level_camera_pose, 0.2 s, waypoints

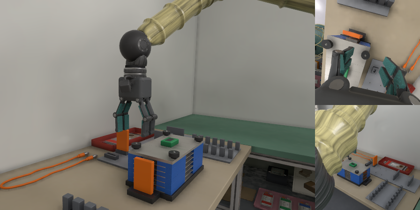R -61 147 599, 1 100 0, -85 1 52, 80. Base. Camera 1130, 0 13 99, 100 -3 0
R485537400501600500415501552080 B500500500

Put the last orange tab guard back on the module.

R481537413501600500415501553080
